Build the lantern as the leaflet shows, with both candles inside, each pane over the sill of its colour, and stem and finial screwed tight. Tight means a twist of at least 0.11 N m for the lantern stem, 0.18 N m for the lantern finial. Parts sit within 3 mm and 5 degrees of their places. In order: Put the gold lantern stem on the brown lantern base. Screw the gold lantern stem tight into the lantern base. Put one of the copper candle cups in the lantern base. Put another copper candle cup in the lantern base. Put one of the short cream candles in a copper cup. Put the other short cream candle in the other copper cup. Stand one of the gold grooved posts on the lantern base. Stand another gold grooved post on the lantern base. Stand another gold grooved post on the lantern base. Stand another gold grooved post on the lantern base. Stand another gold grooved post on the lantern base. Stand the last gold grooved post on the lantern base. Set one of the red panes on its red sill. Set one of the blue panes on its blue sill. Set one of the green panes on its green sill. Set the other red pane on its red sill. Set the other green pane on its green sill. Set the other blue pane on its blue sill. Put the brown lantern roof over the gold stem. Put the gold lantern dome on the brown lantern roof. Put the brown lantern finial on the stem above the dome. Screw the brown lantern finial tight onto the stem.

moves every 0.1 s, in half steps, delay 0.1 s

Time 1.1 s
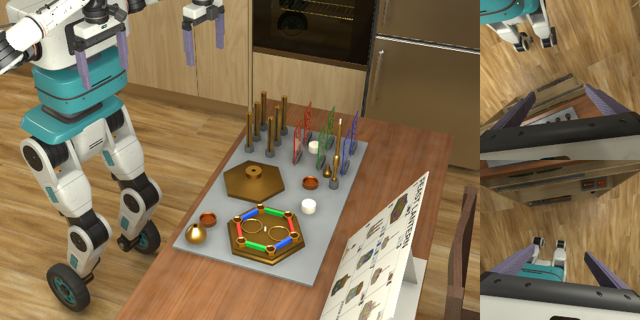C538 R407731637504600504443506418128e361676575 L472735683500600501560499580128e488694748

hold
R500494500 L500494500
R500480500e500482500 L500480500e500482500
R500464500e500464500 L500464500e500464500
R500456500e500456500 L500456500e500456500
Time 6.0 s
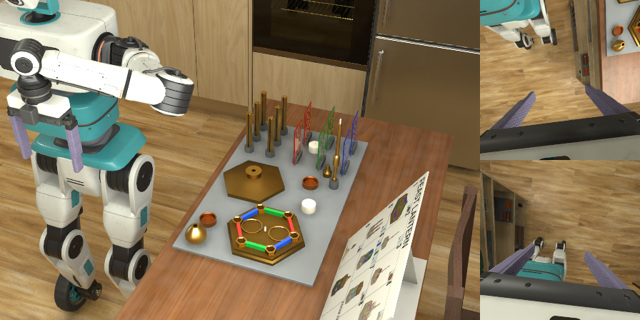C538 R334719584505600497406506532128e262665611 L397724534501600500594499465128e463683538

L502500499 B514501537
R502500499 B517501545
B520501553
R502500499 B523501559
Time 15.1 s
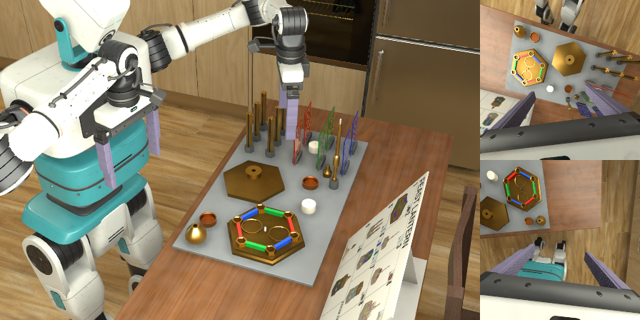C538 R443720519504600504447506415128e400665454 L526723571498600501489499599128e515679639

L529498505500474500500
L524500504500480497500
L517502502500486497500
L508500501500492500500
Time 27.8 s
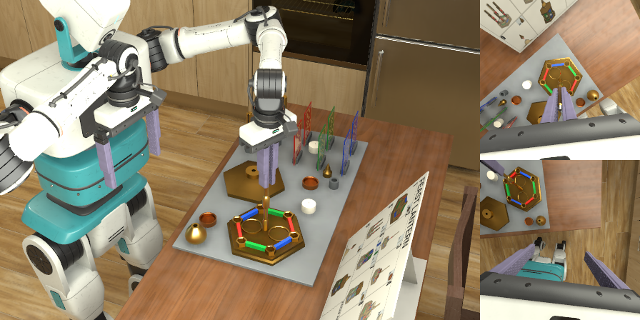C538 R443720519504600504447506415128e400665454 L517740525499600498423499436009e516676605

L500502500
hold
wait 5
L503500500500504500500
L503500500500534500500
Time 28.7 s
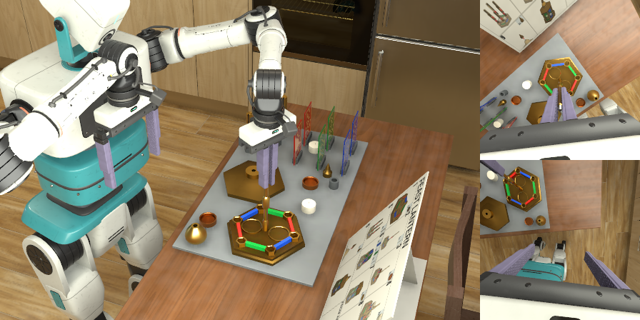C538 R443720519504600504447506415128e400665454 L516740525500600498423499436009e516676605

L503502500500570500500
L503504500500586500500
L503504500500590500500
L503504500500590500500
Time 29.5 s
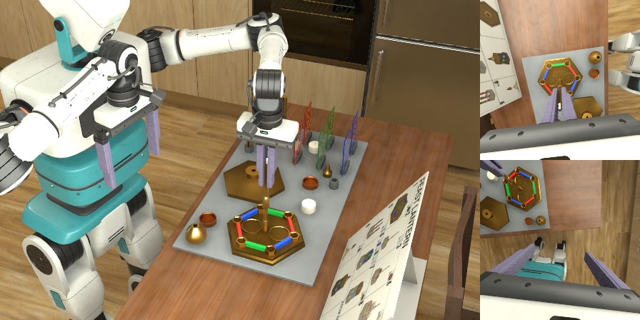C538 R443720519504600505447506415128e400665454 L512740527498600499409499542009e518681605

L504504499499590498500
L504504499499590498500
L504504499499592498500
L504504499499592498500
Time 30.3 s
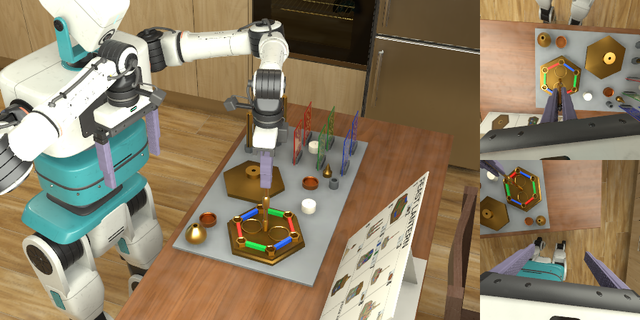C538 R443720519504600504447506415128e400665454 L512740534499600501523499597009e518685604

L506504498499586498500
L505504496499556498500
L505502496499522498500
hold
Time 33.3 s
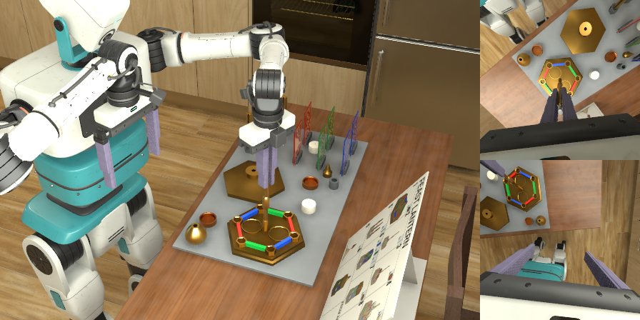C538 R443720519504600504447506415128e400665454 L514740535500600501574499567009e519687604

L500500500500500500515
L500500500500500500508
hold
hold
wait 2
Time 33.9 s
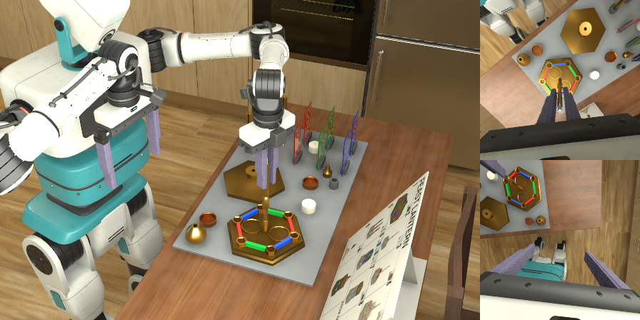C538 R443720519504600504447506415128e400665454 L514740535500600501574499567017e519686604

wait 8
L500500500500486500500
L500500500500462500500
L500500500500444500500
L500500500500440500500
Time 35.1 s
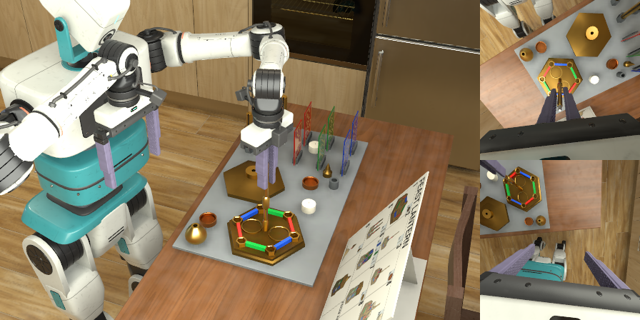C538 R443720519504600504447506415128e400665454 L513740535500600501560499580017e519686604

L500500500500440500500
L500500500500440500500
L500500500500440500500
L500500500500440500500
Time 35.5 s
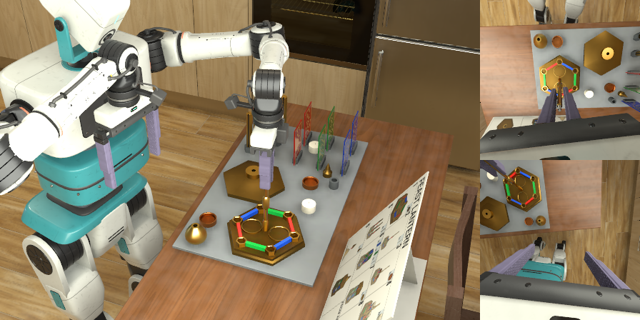C538 R443720519504600504447506415128e400665454 L512740533499600501518499598017e519686604

L500500500498440501500
L500500500498440501500
L500500500500438500500
L499500498500438500500
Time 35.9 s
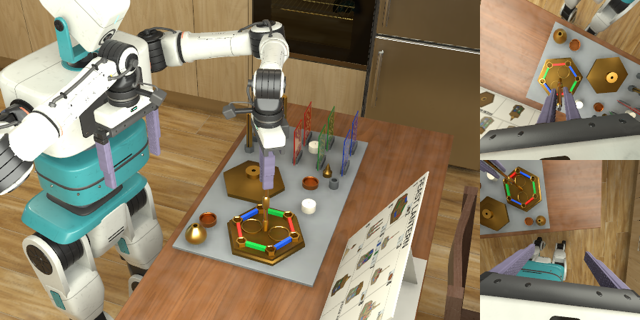C538 R443720519504600504447506415128e400665454 L511740531499600500472499596017e519685605

L499500498501440502500
L500500500501440502500
L501500502500440500500
L500500500499440498500
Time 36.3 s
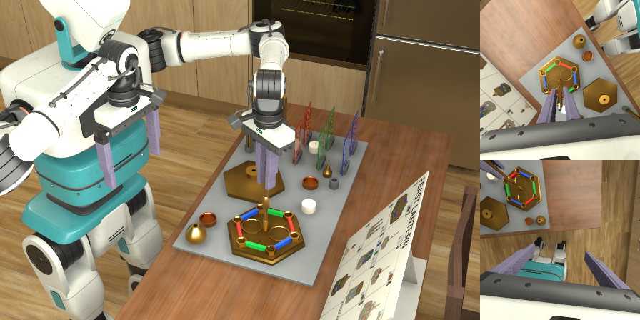C538 R443720519504600505447506415128e400665454 L511740529498600500436498577017e518685604

L500500500500440500500
L500500500500440500500
L500500500500440500500
L500500500500440500500
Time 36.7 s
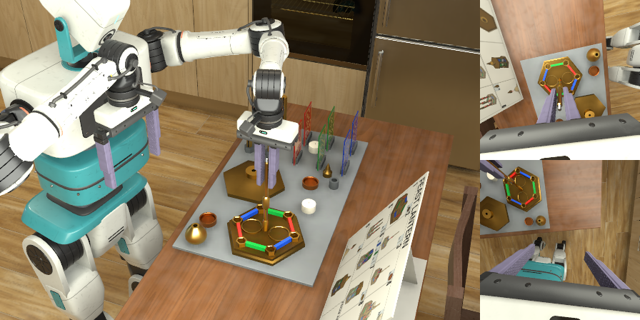C538 R443720519504600505447506415128e400665454 L512740527498600499408499540017e518684605

L500500500500440500500
L500500500500440500500
L500500500500440500500
L500500500500440500500
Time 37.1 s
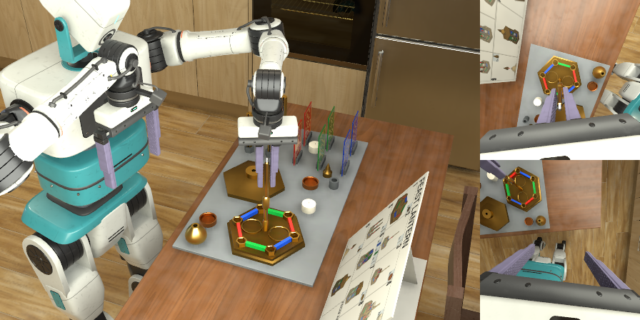C538 R443720519504600505447506415128e400665454 L513740526499600499401499489017e518683605

L500500500500438500500
L500500500500438500500
L500500500500440500500
L500500500500454500500
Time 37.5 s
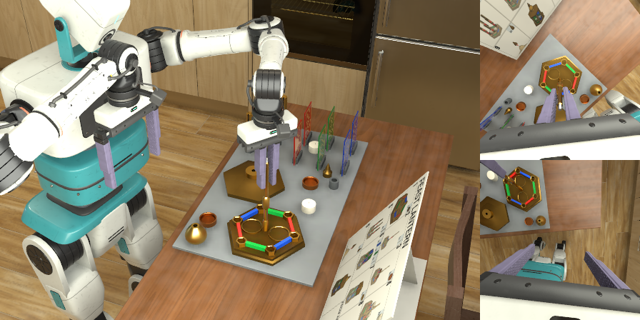C538 R443720519504600504447506415128e400665454 L516740525499600498417499445017e518682605

L500500500500478500500
hold
hold
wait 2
L498500501
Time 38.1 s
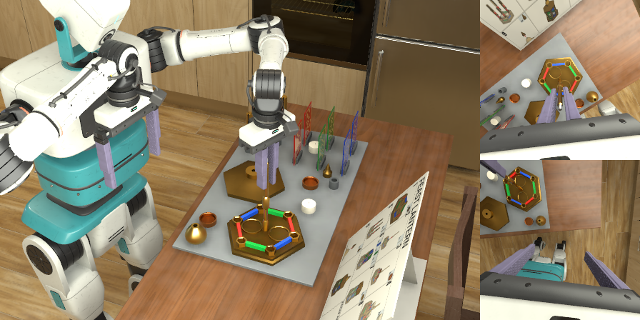C538 R443720519504600504447506415128e400665454 L516740526500600498426499433017e518682605

hold
L500500500
hold
hold
L500500500500500500497
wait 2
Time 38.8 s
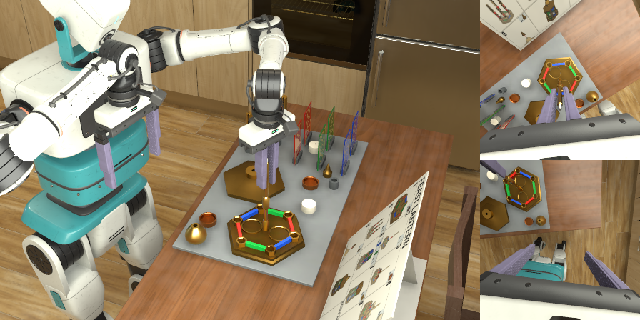C538 R443720519504600505447506415128e400665454 L516740526500600498426499433017e518682605

L500500500500500500497
hold
L500500500500500500497
hold
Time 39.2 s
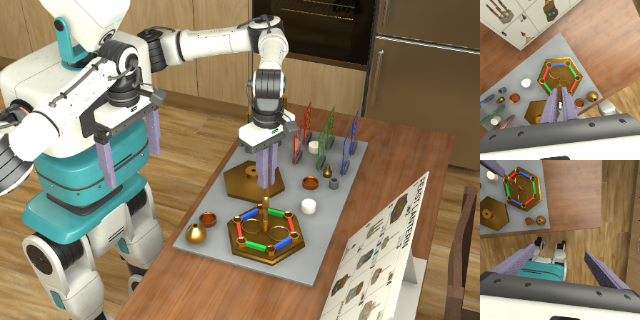C538 R443720519504600505447506415128e400665454 L516740526500600498426499433011e518682605

hold
hold
L500500500500500500497
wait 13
L500500500498508501500
L500500500498520501500
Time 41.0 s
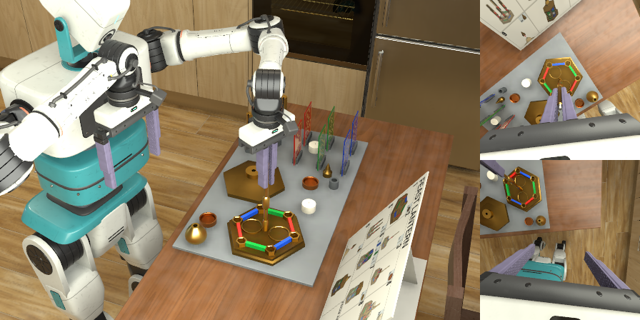C538 R443720519504600505447506415128e400665454 L516740526500600498425499433009e518682605

L500500500500528500500
L500500500500530500500
L500500500498530501500
L500500500498530501500
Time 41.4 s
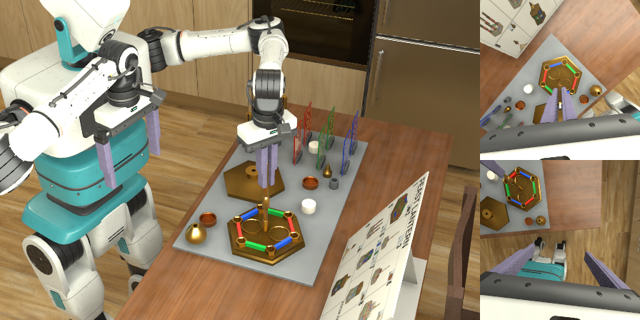C538 R443720519504600505447506415128e400665454 L515740526499600498413499450009e518683605

L500500500500530500500
L500500500500530500500
L500500500498530501500
L500500500498530501500
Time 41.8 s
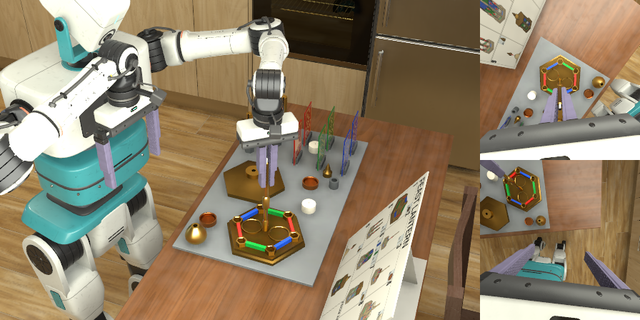C538 R443720519504600505447506415128e400665454 L514740526499600499404499472009e518683605

L500500500500530500500
L500500500500530500500
L500500500500530500500
L500500500500530500500
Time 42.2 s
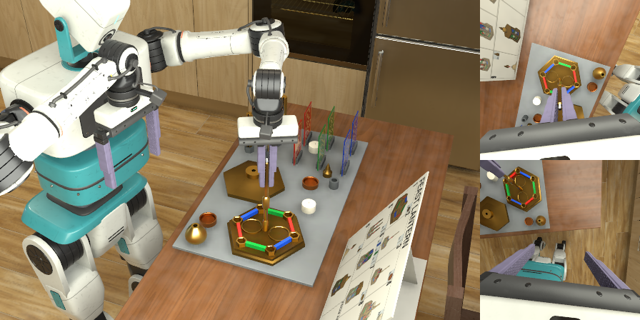C538 R443720519504600505447506415128e400665454 L513740526499600499400499495009e518684605

L500500500500530500500
L500500500500530500500
L500500500500530500500
L500500500500530500500
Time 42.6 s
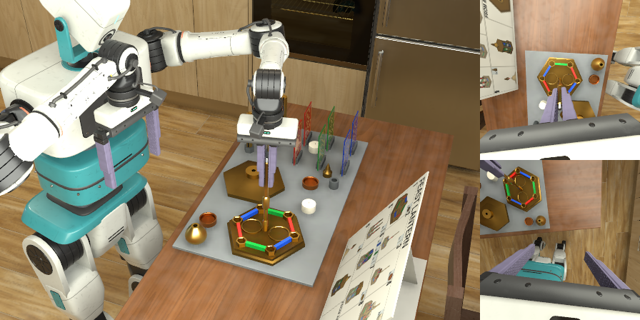C538 R443720519504600505447506415128e400665454 L512740527499600499402499518009e518685605

L500500500500522500500
L500500500500510500500
hold
hold
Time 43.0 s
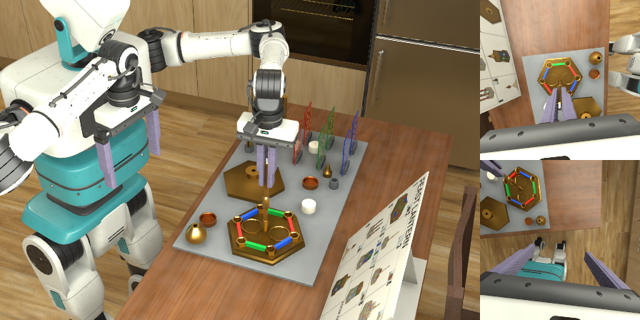C538 R443720519504600505447506415128e400665454 L512740527499600499405499531009e518685605

L500500500500516500500
L500500500500544500500
L500500500500564500500
L500500500500570500500
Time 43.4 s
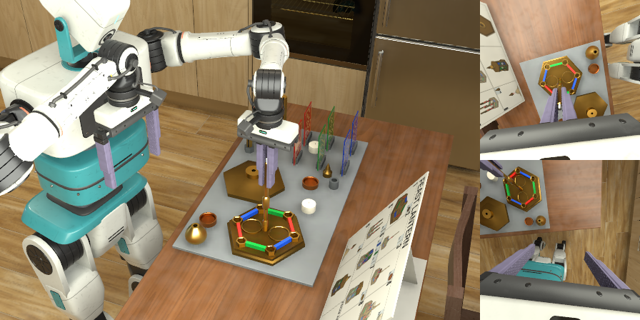C538 R443720519504600505447506415128e400665454 L511740528498600500414499551009e519686605

L500500500500572500500
L499500498500572500500
L499500498500570500500
L500500500500570500500
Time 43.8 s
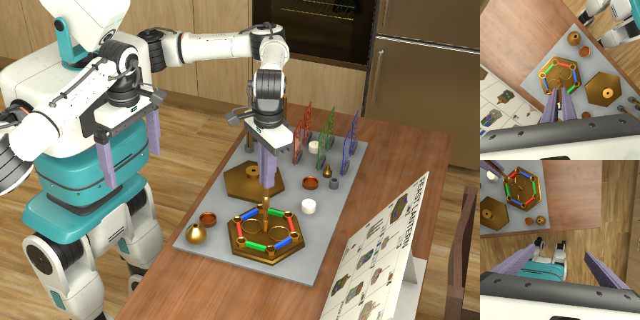C538 R443720519504600504447506415128e400665454 L511740530499600501453499588009e519687604

L500500500500572500500
L500500500500572500500
L499500498500570500500
L499500498500570500500
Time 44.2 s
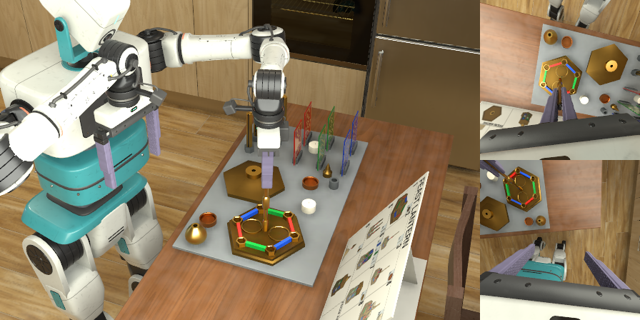C538 R443720519504600505447506415128e400665454 L512740533499600501506499600009e519688604

L500500500500570500500
L500500500500570500500
L500500500500570500500
L499500498500572500500
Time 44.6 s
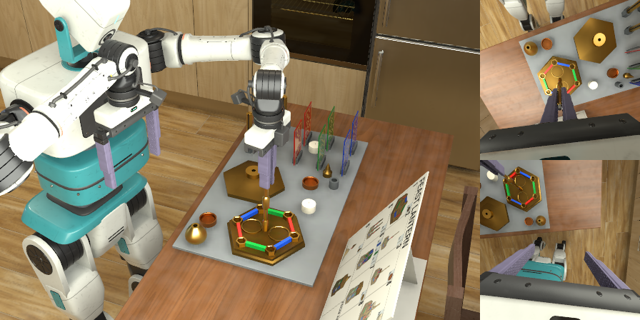C538 R443720519504600505447506415128e400665454 L513740534500600502556499583009e519689603

L499500498500572500500
L500500500500570500500
L500500500500554500500
L500500500500526500500
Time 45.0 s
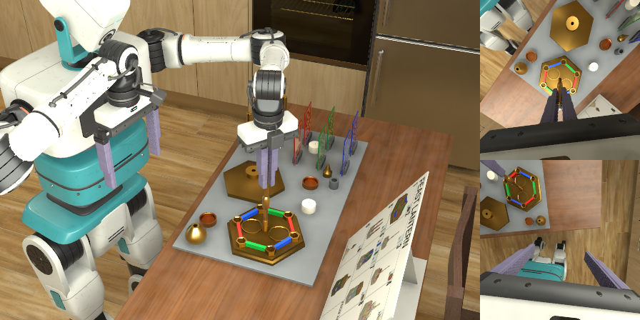C538 R443720519504600504447506415128e400665454 L516740535501600502590499543009e519690603

hold
hold
L500500500500500500508
hold
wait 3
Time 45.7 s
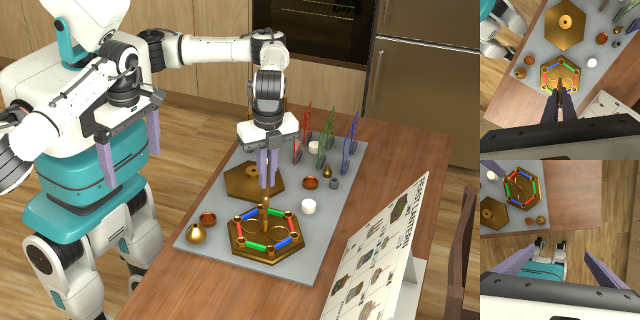C538 R443720519504600505447506415128e400665454 L516740535501600502593499537009e519690603

hold
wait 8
L500500500500486500500
L500500500500462500500
L500500500500444500500
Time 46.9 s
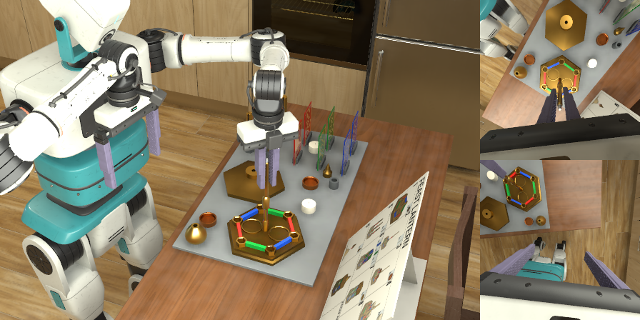C538 R443720519504600504447506415128e400665454 L516740535501600502591499541017e519690603

L498500501500440500500
L498500501500440500500
L500500500500440500500
L500500500500440500500
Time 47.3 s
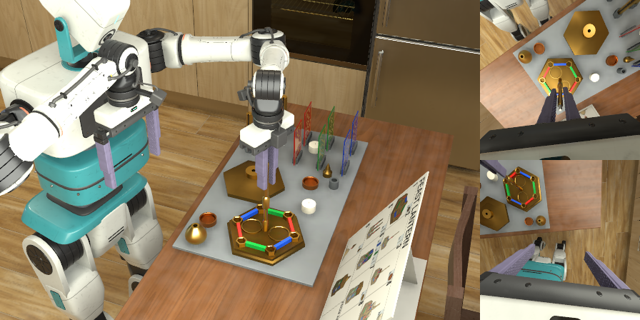C538 R443720519504600504447506415128e400665454 L514740535500600502565499576017e519690603

L498500501500440500500
L498500501500440500500
L501500502498440501500
L501500502498438501500
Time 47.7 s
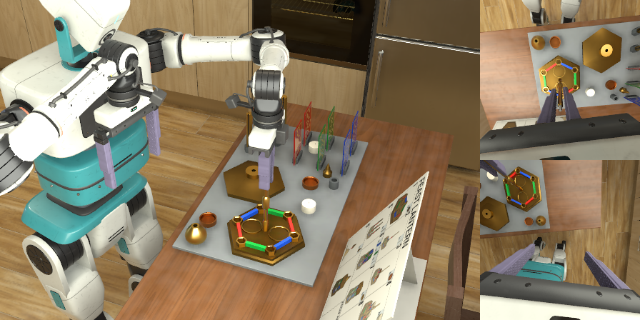C538 R443720519504600504447506415128e400665454 L512740533499600502524499597017e519690603

L500500500501438502500
L499500498501440502500
L499500498500440500500
L500500500500440500500
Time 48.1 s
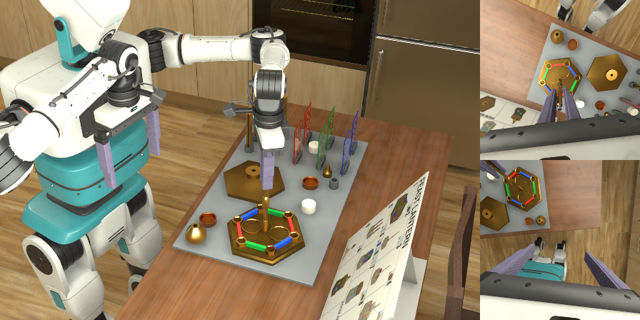C538 R443720519504600504447506415128e400665454 L511740532498600501483499599017e519689604

L503500500500440500500
L502500499500440500500
L500500500500440500500
L500500500500440500500
